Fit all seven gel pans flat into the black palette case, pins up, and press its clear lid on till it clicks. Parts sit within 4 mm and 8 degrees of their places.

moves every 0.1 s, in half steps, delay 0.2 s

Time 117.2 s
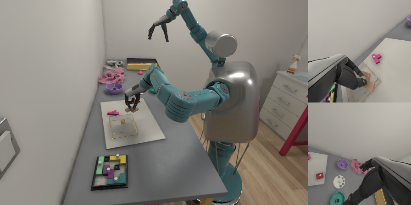C530 R509544525500600500409500541096t515488623i521606624m504606625e576537555 L478619441497600503597502525000t515464625i516442626m506456569e529576377

L499500392500466503500
L496502392500466503500
L496502389500466503500
L498502391500466503500e546540479
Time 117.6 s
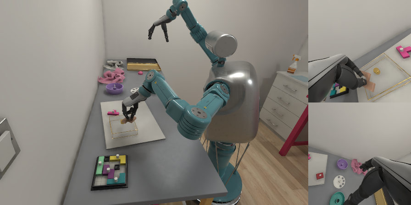C530 R509544525500600500409500541096t515488623i521606624m504606625e576537555 L478619418494600503588504548000t515464625i516442626m506456569e541586367

L499500392501468504500
L497500394501468504500
L499498392500466503500
L498498395498466504500
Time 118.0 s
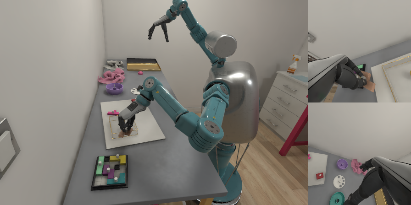C530 R509544525500600500409500541096t515488623i521606624m504606625e576537555 L478619395491600502573505568000t515464625i516442626m506456569e551594362

L499502402498470504500
L497506411500476503500e518518497
L499512430498484501500
L498520450498492501500
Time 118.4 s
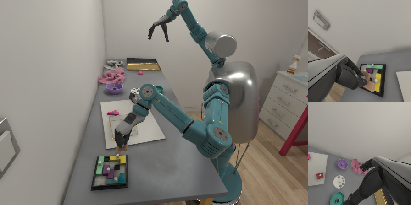C530 R509544525500600500409500541096t515488623i521606624m504606625e576537555 L477619372488599500555507583000t515464625i516442626m506456569e558597360

L498540474
L499556491
L500552500
L500536503
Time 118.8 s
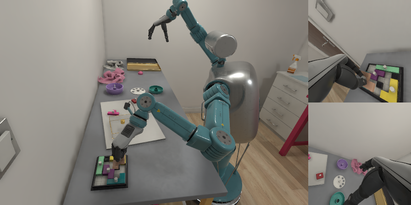C530 R509544525500600500409500541096t515488623i521606624m504606625e576537555 L477624360488599499548507587000t515464625i516442626m506456569e561600359

L501518502
hold
L500500500
hold
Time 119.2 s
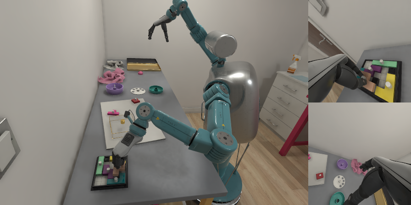C530 R509544525500600500409500541096t515488623i521606624m504606625e576537555 L477633360488599498548508587000t515464625i516442626m506456569e563601359

hold
L502502499500496500500
L502506499502494499500
L502508499
L500510500
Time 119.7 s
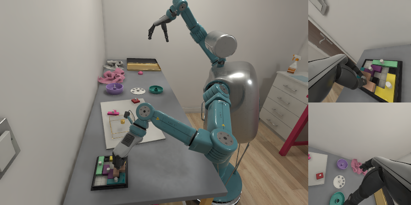C530 R509544525500600501409500541096t515488623i521606624m504606625e576537555 L477633360488599498547507588000t515464625i516442626m506456569e563601359

L503508500
L504504499
L502504499500500497500e498504501
L497506500501500494500e488502504
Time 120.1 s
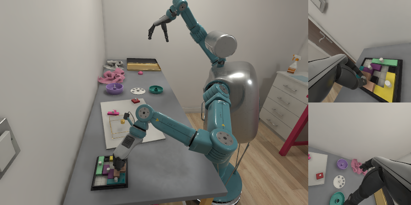C530 R509544525500600501409500541096t515488623i521606624m504606625e576537555 L478635360488599499546507588000t515464625i516442626m506456569e563601359

L494508499502500489500
L493508500502500486500
L494506499501500487500
L497506500500500490500
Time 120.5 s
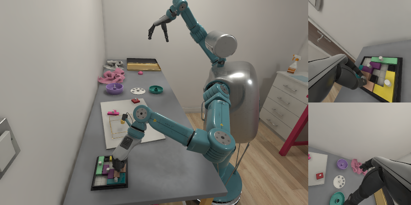C530 R509544525500600500409500541096t515488623i521606624m504606625e576537555 L477636360494600500546503589000t515464625i516442626m506456569e561601359

Li500504499m500500499
L498500501
hold
hold
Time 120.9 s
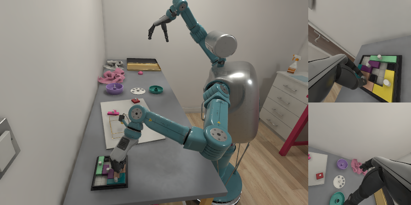C530 R509544525500600500409500541096t515488623i521606624m504606625e576537555 L477637360500600500546500589000t515464625i516442626m506456568e558599360

Lt501496499i501503499
L500498500t500499500i500501500
Lt500501500i500499500
L500496500t500501500i500499500
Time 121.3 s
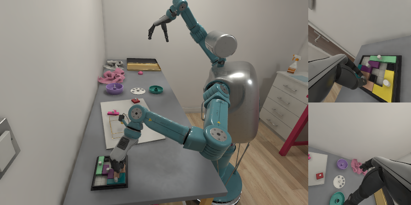C530 R509544525500600500409500541096t515488623i521606624m504606625e576537555 L477637360500600500546500589000t515464625i516441626m506456568e558599360

L500494500t500502500i500498500
L500490500t500503500i499497500
L500474503t500506500i499495500m500500501
L500458510t500506499m500500502
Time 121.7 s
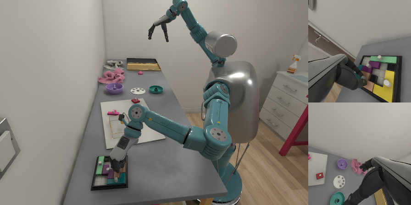C530 R509544525500600501409500541096t515488623i521606624m504606625e576537555 L477636360500600500546500589003t515466625i516439626m506456568e558599360

L499456540500502500500m500501504
L499464570500504500500
L499476594500506500500m500500503
L502490605502506499500m500500502
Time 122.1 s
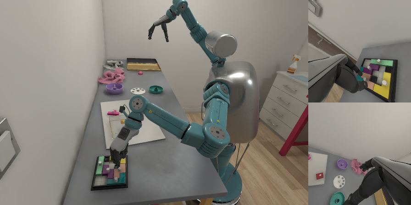C530 R509544525500600501409500541096t515488623i521606624m504606625e576537555 L477628366499600500547500588011t515472624i515435626m507457571e556597361

L505498610500506497500i500500499
L504500611499508498500m500499502
L504500611500508500500t500499500
L502500609502508499500
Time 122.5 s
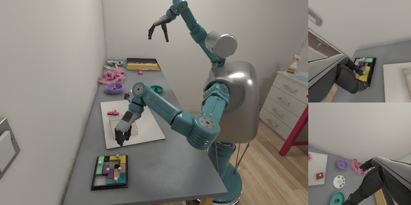C530 R509544525500600501409500541096t515488623i521606624m504606625e576537555 L477626388500600500551500586011t515472624i515435625m507457573e547591364

L500500609502508499500e438458544
L498500607502508499500e437454553
L500498609500506500500e437456560
L502498609500506500500e440462568
